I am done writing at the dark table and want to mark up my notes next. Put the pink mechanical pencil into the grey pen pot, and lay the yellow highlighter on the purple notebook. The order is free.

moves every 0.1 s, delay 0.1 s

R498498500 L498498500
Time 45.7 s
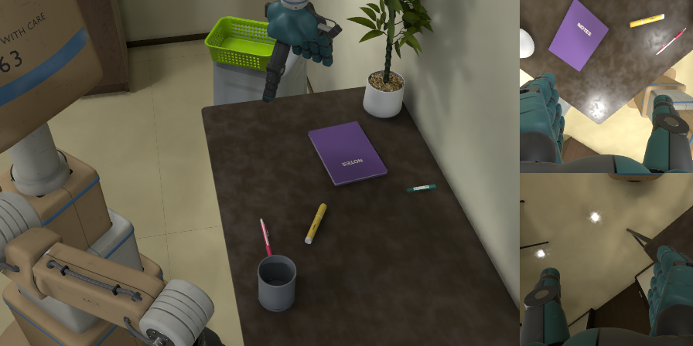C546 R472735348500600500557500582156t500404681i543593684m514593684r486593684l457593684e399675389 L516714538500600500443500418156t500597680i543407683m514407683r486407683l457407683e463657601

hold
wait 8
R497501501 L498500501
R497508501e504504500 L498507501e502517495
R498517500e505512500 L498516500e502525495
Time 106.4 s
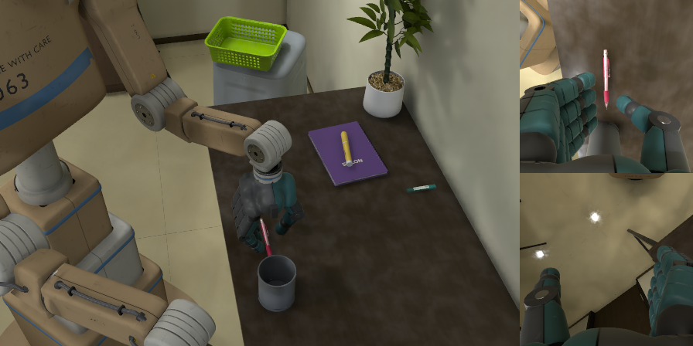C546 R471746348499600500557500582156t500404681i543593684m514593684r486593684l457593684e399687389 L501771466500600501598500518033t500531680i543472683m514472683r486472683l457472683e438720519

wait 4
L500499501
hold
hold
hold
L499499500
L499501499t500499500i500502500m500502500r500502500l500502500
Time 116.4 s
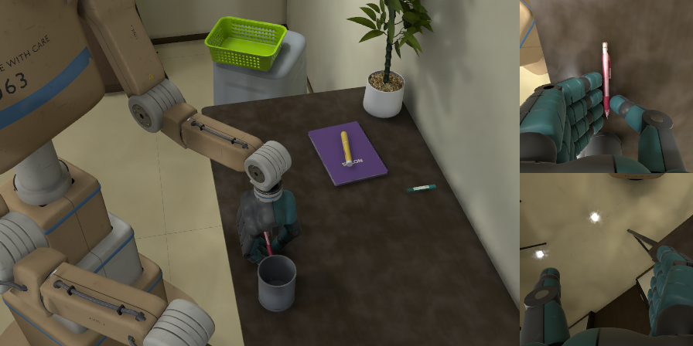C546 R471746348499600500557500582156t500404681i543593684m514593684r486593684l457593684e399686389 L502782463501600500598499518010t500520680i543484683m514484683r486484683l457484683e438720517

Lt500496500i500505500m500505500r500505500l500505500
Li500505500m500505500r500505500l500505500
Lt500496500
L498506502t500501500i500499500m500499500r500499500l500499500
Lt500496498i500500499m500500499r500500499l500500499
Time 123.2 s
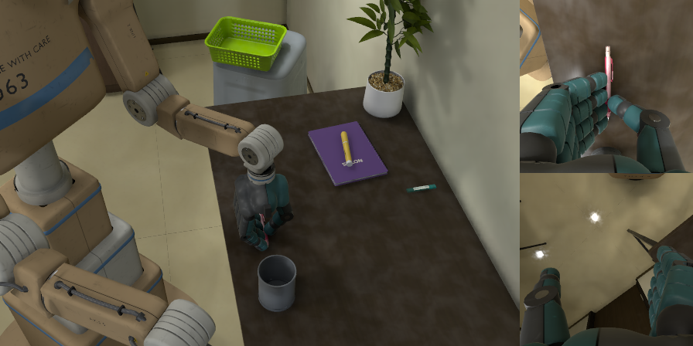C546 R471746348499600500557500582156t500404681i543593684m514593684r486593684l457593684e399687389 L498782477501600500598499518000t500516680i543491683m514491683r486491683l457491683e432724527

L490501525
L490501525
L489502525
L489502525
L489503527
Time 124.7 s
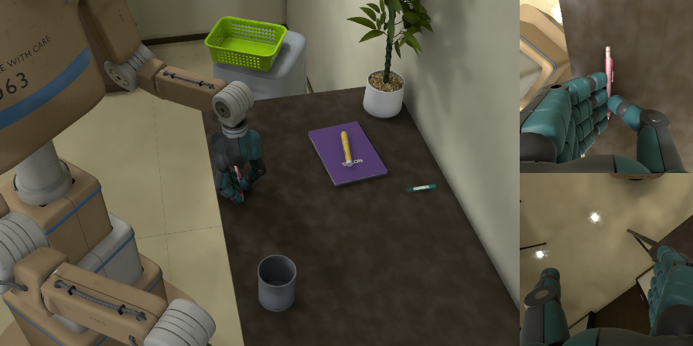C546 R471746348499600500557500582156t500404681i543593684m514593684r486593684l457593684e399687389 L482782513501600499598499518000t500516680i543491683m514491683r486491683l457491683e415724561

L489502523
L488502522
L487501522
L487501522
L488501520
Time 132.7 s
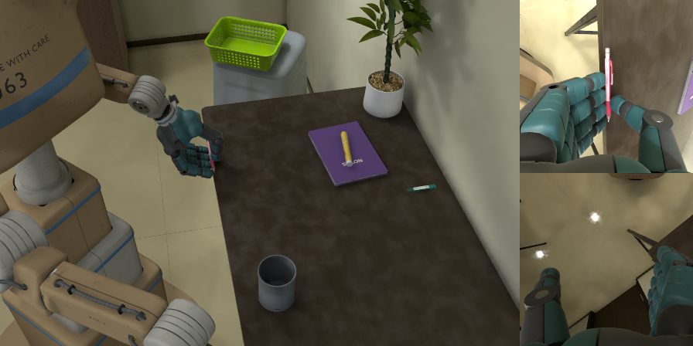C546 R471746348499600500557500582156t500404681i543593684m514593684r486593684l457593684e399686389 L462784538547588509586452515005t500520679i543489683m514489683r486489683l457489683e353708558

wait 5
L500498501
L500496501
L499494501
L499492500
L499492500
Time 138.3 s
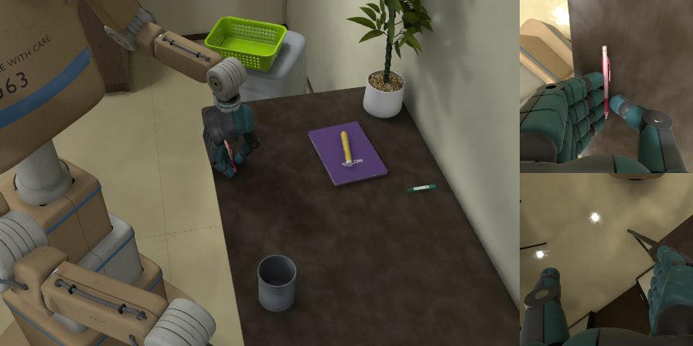C546 R471746348499600500557501582156t500404681i543593684m514593684r486593684l457593684e399686389 L478782536500600500597500524009t500520680i543485684m514485684r486485684l457485684e413713587

Lt500496500i500505500m500505500r500505500l500505500
Lt500496500i500505500m500505500r500505500l500505500
Lt500496500
Lt500496498i500501499m500501499r500501499l500502499
hold
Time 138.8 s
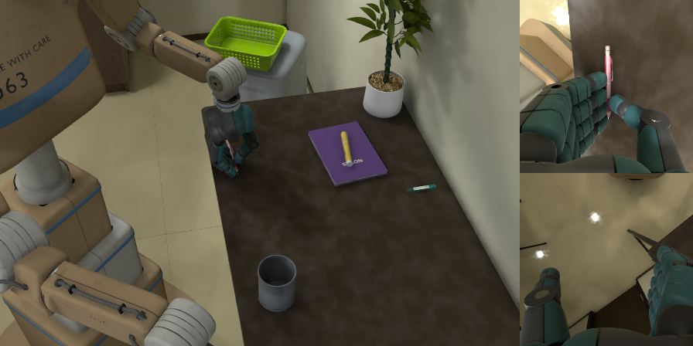C546 R471746348499600500557500582156t500404681i543593684m514593684r486593684l457593684e399686389 L478782536501600500597499524001t500518680i543491684m514491684r486491684l457491684e412713587

Lt500494498i500502499m500502499r500502499l500502499
hold
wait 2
L497501501
L495501501
L493501502
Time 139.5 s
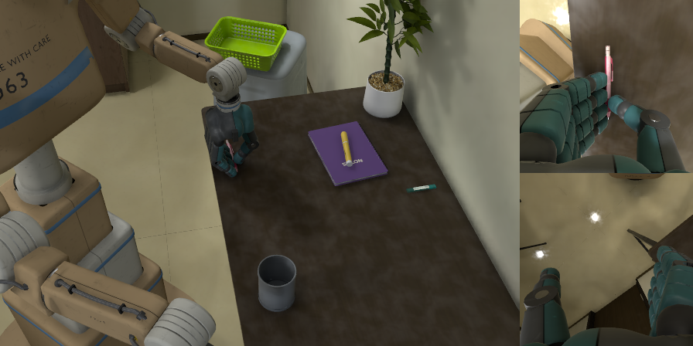C546 R471746348499600500557500582156t500404681i543593684m514593684r486593684l457593684e399686389 L478782536500600500597500523000t500517680i543491683m514491683r486491683l457491683e412713588

L490502502500501500500
L488502503
L486502504500501501500
L485502505500502501500
L485501506500502501500
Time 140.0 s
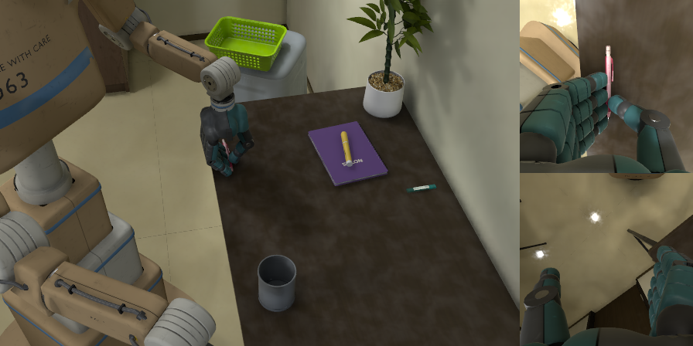C546 R471746348499600500557501582156t500404681i543593684m514593684r486593684l457593684e399686389 L475782536501600500598499522000t500517680i543492683m514492683r486492683l457492683e408713588

L485501506
L486501506500502500500
L486501507
L486501508500501501500
L487501508
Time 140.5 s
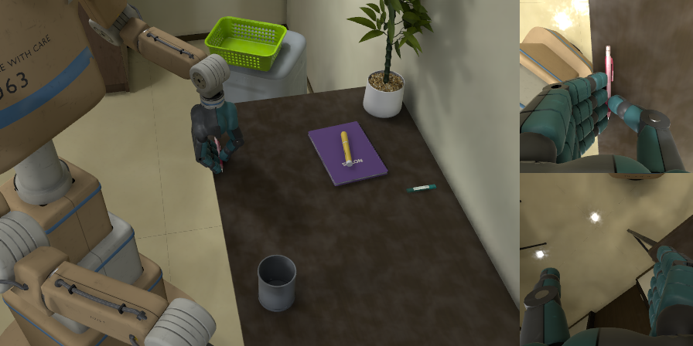C546 R471746348499600500557500582156t500404681i543593684m514593684r486593684l457593684e399686389 L468782539501600500598499518000t500517680i543491683m514491683r486491683l457492683e402711591

L488501508
L489501507
L490500506
L493500505
L495501503
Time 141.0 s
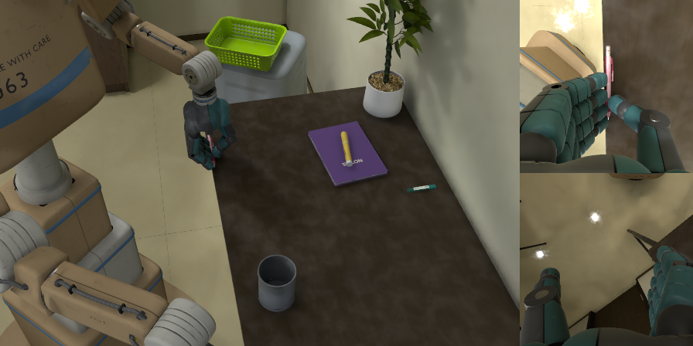C546 R471746348499600500557500582156t500404681i543593684m514593684r486593684l457593684e399686389 L463782543500600500598500518000t500517680i543491683m514491683r486491683l457491683e398708594

hold
hold
L498500501501500500500t500498500i500501500m500501500r500501500l500501500
L499499501501500499500t500501500i500501500m500501500r500501500l500501500
L500499500500500498500i500499500m500499500r500499500l500499500
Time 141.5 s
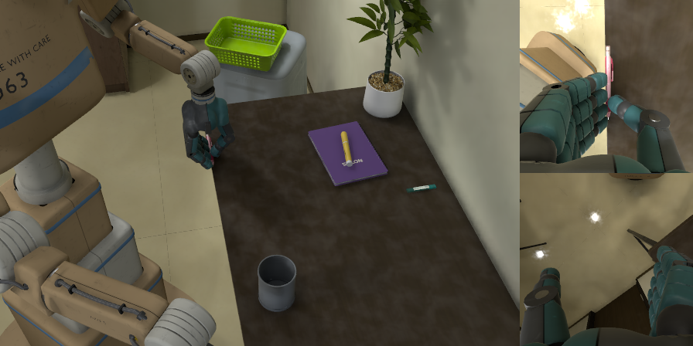C546 R471746348499600500557501582156t500404681i543593684m514593684r486593684l457593684e399686389 L462782543500600500598500518000t500517680i543491684m514491684r486491684l457491684e397708594

L500500500500500497500t500502500i500498500m500498500r500498500l500498500
L500501500501500495500t500502500i500497500m500497500r500497500l500497500
L499501501502500493500t500503500i500497500m500497500r500497500l500497500
L497501500502500492500t500504500i500497500m500497500r500497500l500497500
L497501500502500491500t500504500r500497500
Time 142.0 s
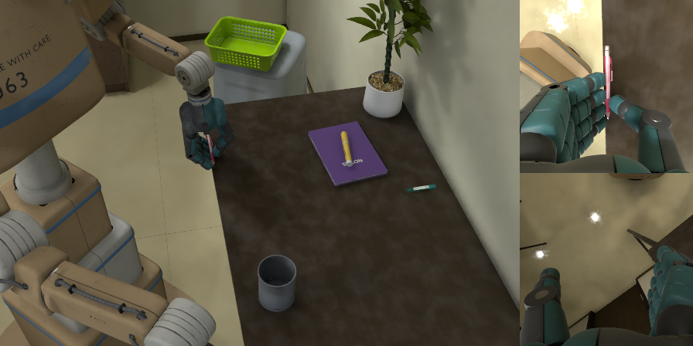C546 R471746348499600500557501582156t500404681i543593684m514593684r486593684l457593684e399686389 L463783543508600501598492517004t500519680i543488684m514488684r486488684l457488684e391708592

L497501500502500490500t500504500r500498500
L497501500502500490500t500505500i500498500m500498500r500498500l500498500
L497501500502500489500t500505500i500496500m500496500r500495500l500496500
L497501499502500489500t500502501i500496500m500496500l500496500
L496500499502500490500t500499501
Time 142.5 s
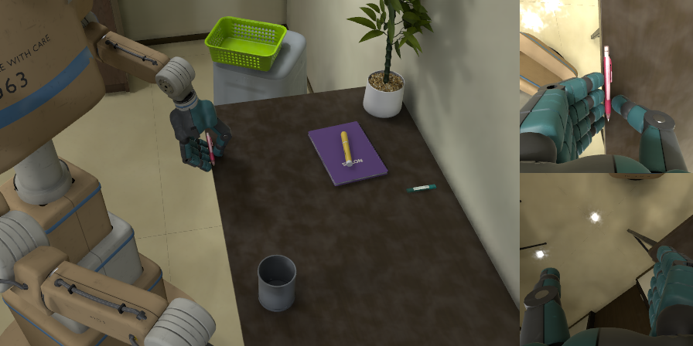C546 R471746348499600500557501582156t500404681i543593684m514593684r486593684l457593684e399686389 L462784543525597504595475517013t500524680i543485684m514485684r486485684l457485684e375710583

L496500499502500490500t500497501
L497500500502500490500t500497500
L497500500502500491500
L497500500501499492500
L497500500501500492500
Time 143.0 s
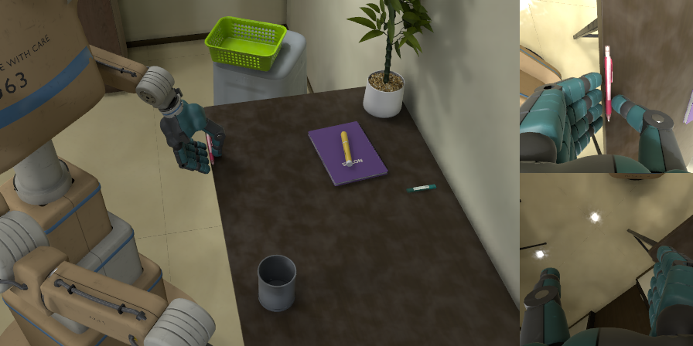C546 R471746348499600500557500582156t500404681i543593684m514593684r486593684l457593684e399686389 L461785543542591508589458515015t500522681i543482684m514482684r486482684l457482684e359707570

L497500501501500494500
L498500501501500496500
L499499500
L499499500500500498500
hold
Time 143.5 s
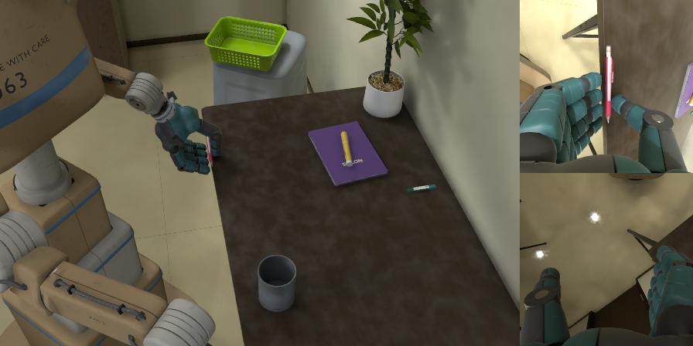C546 R471746348499600500557500582156t500404681i543593684m514593684r486593684l457593684e399686389 L460785543550586509585449515014t500522681i543482684m514482684r486482684l457482684e352705563

hold
hold
hold
L500498500
Lt500497500i500504500m500504500r500504500l500504500
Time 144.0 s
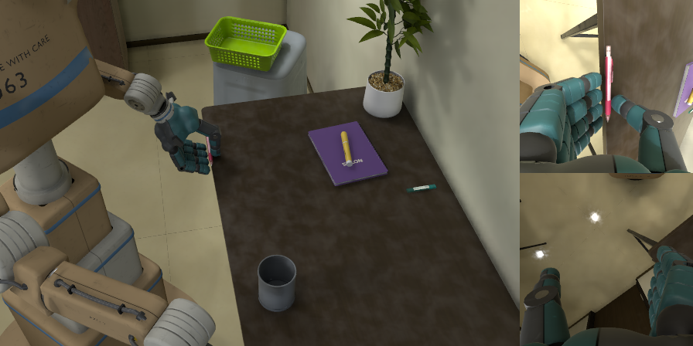C546 R471746348499600500557500582156t500404681i543593684m514593684r486593684l457593684e399686389 L460785543551586509584448515014t500522681i543482684m514482684r486482684l457482684e351705562

Lt500494500i500506500m500506500r500506500l500506500
hold
Lt500499500i500506500m500506500r500506500l500506500
Li500501499m500502499r500500499l500506499
Lt500497499i500502499r500502499l500502499
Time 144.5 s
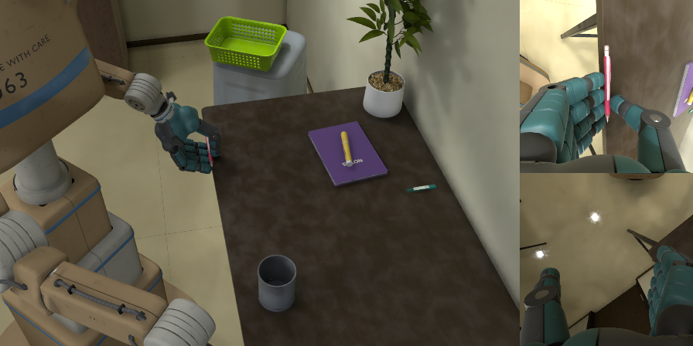C546 R471746348499600500557500582156t500404681i543593684m514593684r486593684l457593684e399686389 L461785543551586509584448515007t500519681i543487684m514487684r486487684l457487684e351705562

L500498501i500501499r500501499
hold
hold
hold
hold
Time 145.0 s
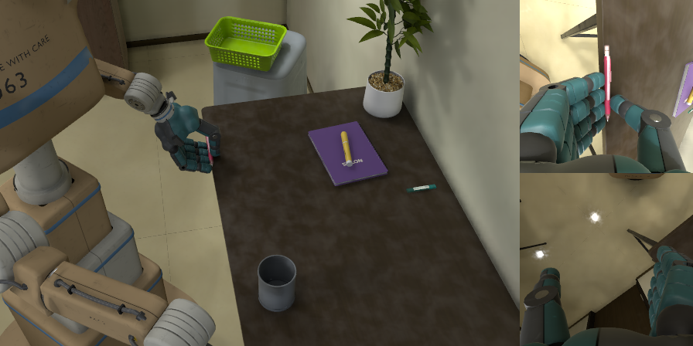C546 R471746348499600500557500582156t500404681i543593684m514593684r486593684l457593684e399686389 L461785543551586509584448515007t500520681i543487684m514487684r486487684l457487684e351705562

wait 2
L500498500
L500497500
L499496500
L499496501
L499497501
L499498501
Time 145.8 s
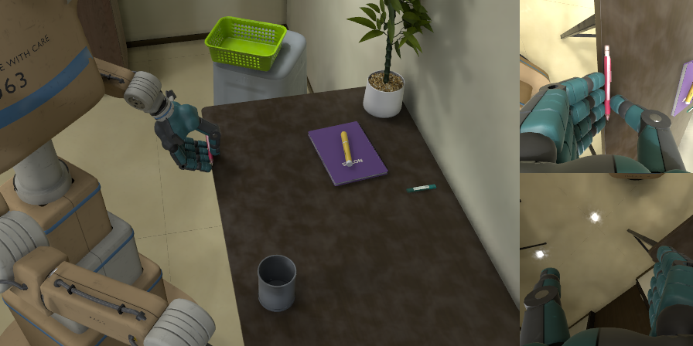C546 R471746348499600500557500582156t500404681i543593684m514593684r486593684l457593684e399686389 L461783543551586509584448515007t500520681i543487684m514487684r486487684l457487684e351705562

L499498500
hold
hold
L499499501
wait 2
L499498501
L499497501
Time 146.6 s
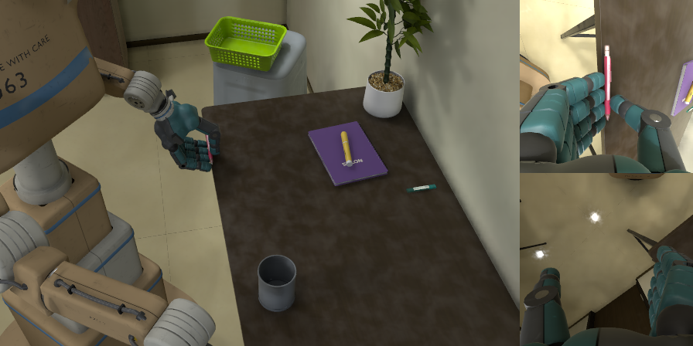C546 R471746348499600500557500582156t500404681i543593684m514593684r486593684l457593684e399686389 L461783543551586509584448515007t500520681i543487684m514487684r486487684l457487684e351705562

L499495501
L499494501
L500493500499500500500
L501492500
L502491501497501501500
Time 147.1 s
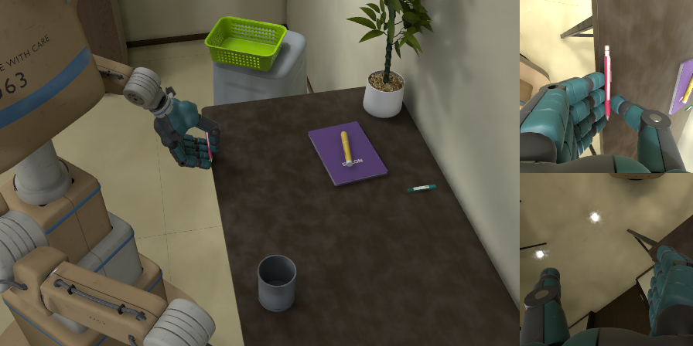C546 R471746348499600500557500582156t500404681i543593684m514593684r486593684l457593684e399686389 L461781543551586509584448515007t500520681i543487684m514487684r486487684l457487684e350704563

L504489502495502501500
L506488502494502501500
L507488501493502502500
L510486500492502501500
L513485499491503501500
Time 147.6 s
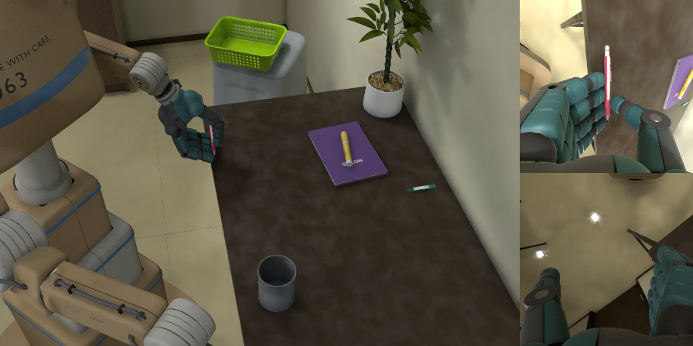C546 R471746348499600500557500582156t500404681i543593684m514593684r486593684l457593684e399686389 L464775543549587498586452518007t500520681i543487684m514487684r486487684l457487684e357702578

L515485497490503502500
L517485496490503502500
L520484493490503502500
L521482490489504502500
L522482486488504502500
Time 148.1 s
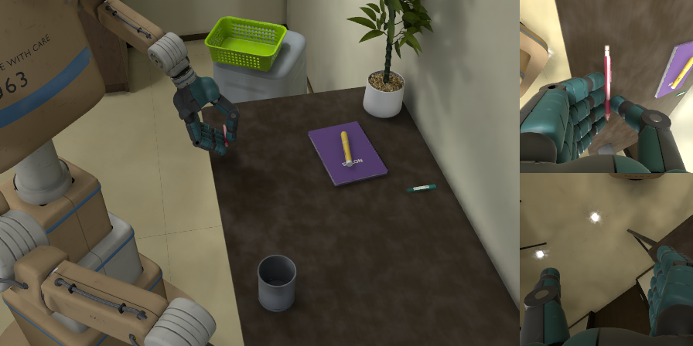C546 R471746348499600500557501582156t500404681i543593684m514593684r486593684l457593684e399686389 L474767540545587479589459522007t500520681i543487684m514487684r486487684l457487684e379693604

L523483483488504502500
L523482479489504502500
L523481477489504501500
L523482474489503501500
L522483471489503502500
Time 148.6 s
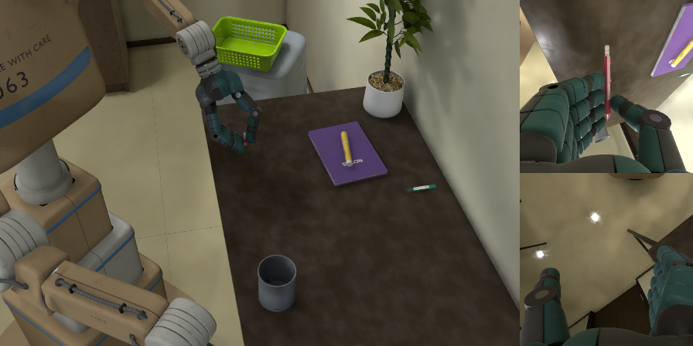C546 R471746348499600500557501582156t500404681i543593684m514593684r486593684l457593684e399686389 L487758529539582458592468523007t500520681i543487684m514487684r486487684l457487684e405683617

L520483468489504502500
L519482464488504502500
L516482461489503502500
L514482459489503501500
L512482456488504501500
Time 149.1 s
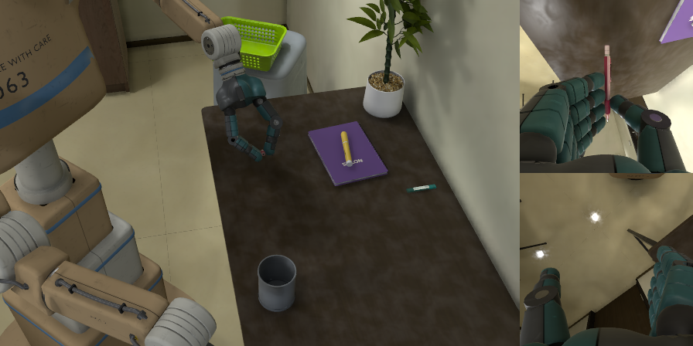C546 R471746348499600500557501582156t500404681i543593684m514593684r486593684l457593684e399686389 L498749508533572439594477524007t500520681i543487684m514487684r486487684l457487684e420689611

L512483454489504502500
L511484453489503502500
L508484453489503502500
L507485453489503502500
L506485452488503502500
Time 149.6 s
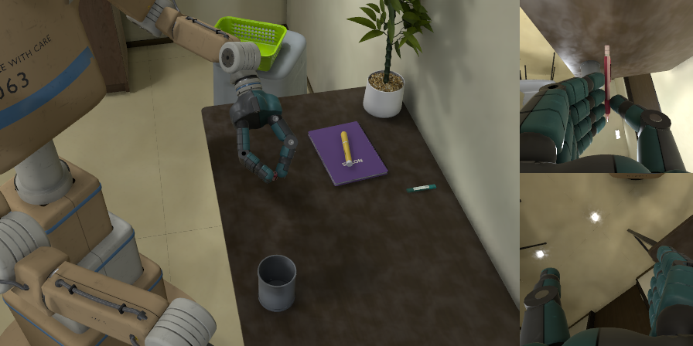C546 R471746348499600500557501582156t500404681i543593684m514593684r486593684l457593684e399687389 L504741482526559423597486522007t500520681i543487684m514487684r486487684l457487684e426706593

L504487452488504502500
L502488452489504502500
L501490455490503502500
L499492458490503502500
L498494462491503501500
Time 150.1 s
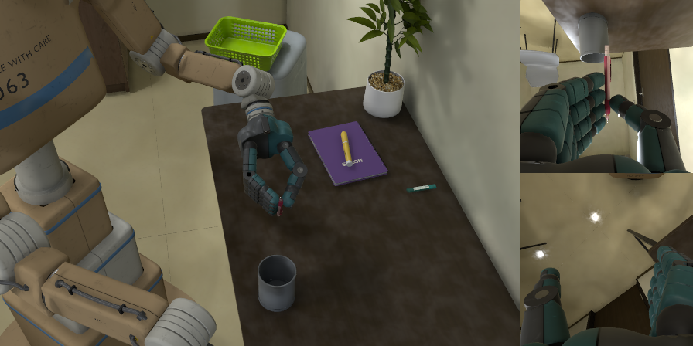C546 R471746348499600500557501582156t500404681i543593684m514593684r486593684l457593684e399687389 L506735456518542411598494517007t500520681i543487684m514487684r486487684l457487684e430719569

L498495466491502501500
L498497471492502501500
L498499475493502501500
L498500480495501501500
L498499483497501501500
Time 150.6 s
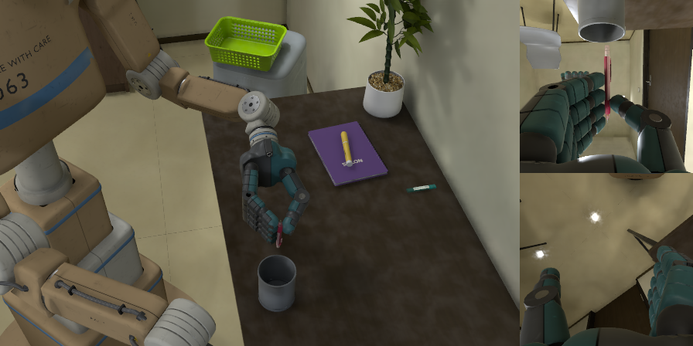C546 R471746348499600500557501582156t500404681i543593684m514593684r486593684l457593684e399687389 L506734438513528405599499513007t500520681i543487684m514487684r486487684l457487684e430724552

L498499486
L498499488
L498500491
L499499493
L500499496
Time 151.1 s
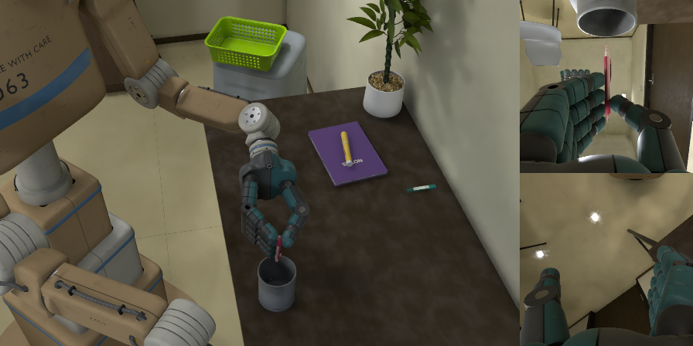C546 R471746348499600500557500582156t500404681i543593684m514593684r486593684l457593684e399687389 L505734431512526404599500513007t500520681i543487684m514487684r486487684l457487684e430725544

L499499498
hold
hold
hold
L500500501
L500503501
